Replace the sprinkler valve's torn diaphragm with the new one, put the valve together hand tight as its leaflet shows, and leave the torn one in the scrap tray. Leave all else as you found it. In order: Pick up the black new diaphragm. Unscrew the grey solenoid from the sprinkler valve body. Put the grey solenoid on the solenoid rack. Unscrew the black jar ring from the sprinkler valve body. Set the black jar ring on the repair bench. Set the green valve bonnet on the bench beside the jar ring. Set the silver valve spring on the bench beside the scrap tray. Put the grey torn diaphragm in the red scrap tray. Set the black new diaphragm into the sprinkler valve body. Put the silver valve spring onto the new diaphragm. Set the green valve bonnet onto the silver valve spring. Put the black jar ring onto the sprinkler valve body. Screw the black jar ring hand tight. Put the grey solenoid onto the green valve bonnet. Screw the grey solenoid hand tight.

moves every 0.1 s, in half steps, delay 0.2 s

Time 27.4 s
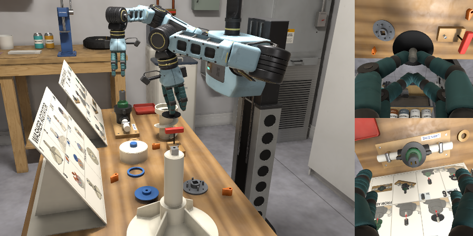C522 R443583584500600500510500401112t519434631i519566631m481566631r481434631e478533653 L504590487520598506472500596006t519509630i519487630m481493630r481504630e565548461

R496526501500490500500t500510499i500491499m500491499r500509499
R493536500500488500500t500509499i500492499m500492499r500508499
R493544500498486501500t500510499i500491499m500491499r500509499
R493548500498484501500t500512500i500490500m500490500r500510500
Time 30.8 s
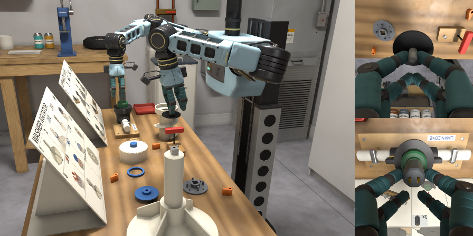C522 R441608583500600499527500404027t519479631i519522631m481512631r481486631e474544652 L504590487520598506472500596006t519509630i519487630m481493630r481504630e565548461

Rm500495500r500504500
Rm500495500r500504500
Rr500504500
Rr500505500
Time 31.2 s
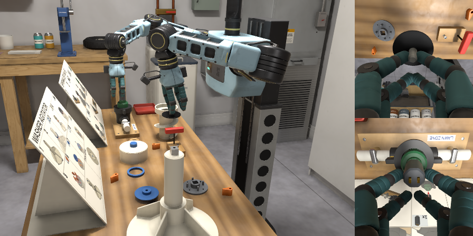C522 R440608583500600499527500404027t519479631i519522631m481506631r481491631e474544652 L504590487520598506472500596006t519509630i519487630m481493630r481504630e565548461

Rt500510497i500485496m500486493r500513494
Rt500520492i500471487m500473482r500526483
R503498501500496500500t500523489i500466482m500468476r500531478
R503498501500488500500
R504498499500478500500t500523490i500466481m500468476r500531478
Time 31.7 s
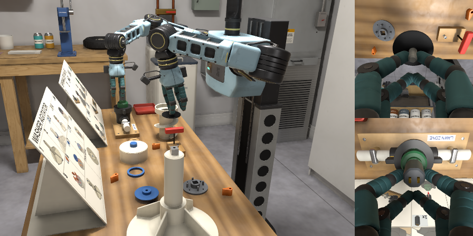C522 R440608583500600499527500404022t519481631i519520631m481504631r481494631e474544652 L504590487520598506472500596006t519509630i519487630m481493630r481504630e565548461

R506498498500468500500i500465480m500467475r500531477
R508498497500460500500t500525488i500462478m500465472r500534474
R508498497500456500500
R508498497500454500500
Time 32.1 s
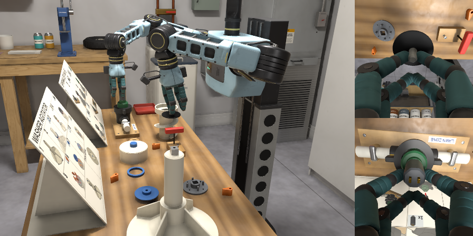C522 R441608583500600499536499407021t519482630i519519631m481504631r481494630e474544652 L504590487520598506472500596006t519509630i519487630m481493630r481504630e565548461

R508498497500454500500i500462477
R508498497500454500500
R508498497500454500500
R508498497500454500500
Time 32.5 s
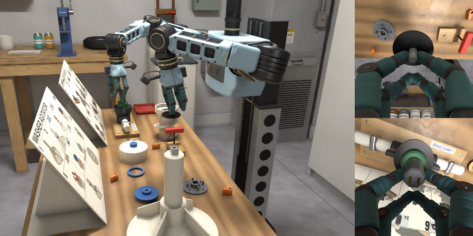C522 R441608582500600499559499419021t519482630i519519631m481504631r481494630e474545652 L504590487520598506472500596006t519509630i519487630m481493630r481504630e565548461

R509498499500454500500e500498493
R509498499500458500500
R507498500500466500500
R507498500500476500500
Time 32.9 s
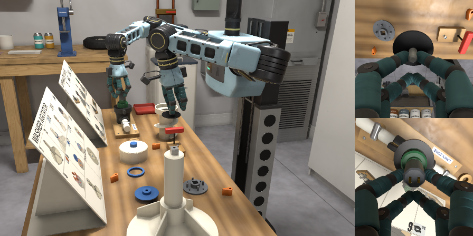C522 R442608581500600499580499440021t519482630i519519631m481504631r481494630e474545651 L504590487520598506472500596006t519509630i519487630m481493630r481504630e565548461

hold
hold
hold
hold
